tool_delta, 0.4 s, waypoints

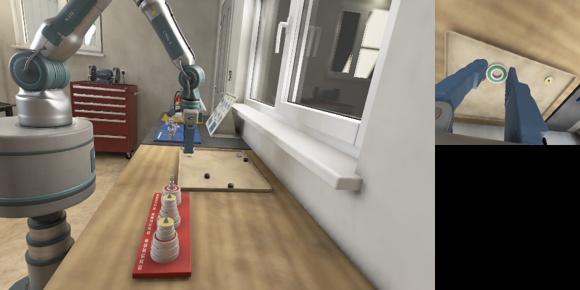R -88 249 834, -2 99 11, -19 -12 97, 39. Base. Camera 1156, 2 27 96, 100 -9 0

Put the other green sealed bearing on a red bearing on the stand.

R540358465501500506491 B500500500
